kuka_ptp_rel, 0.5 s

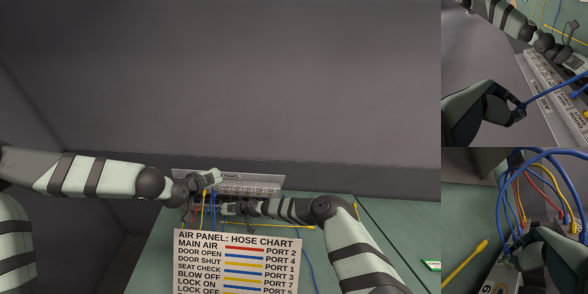R joints 91 9 34 73 -16 -5 -111, 560 30 895, 44 15 -89, -9 99 12, 1, tips 15 30 104, 14 49 105, 5 38 53, -9 37 47. L joints 140 35 47 132 24 34 -91, 511 81 1194, 75 17 -63, -33 93 -14, 3, tips 13 -28 104, 13 -49 105, 6 -38 53, -8 -36 47. Torso joints 847. Base. Camera 140 10 1597, 81 9 -58, 11 -99 0

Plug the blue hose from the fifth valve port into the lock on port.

R: PTP_REL {A1 -0.45, A2 -0.28, A3 0.06, A4 -1.74, A5 -0.04, A6 -1.20, A7 0.36}
R: GRIP(0.0)
R: SET_thumb({thumb_x -1.2, thumb_y 0.3, thumb_z 0.0})
L: PTP_REL {A1 -0.15, A2 -0.02, A3 -0.02, A4 -0.23, A5 -0.13, A6 -0.11, A7 -0.17}
L: GRIP(0.0)
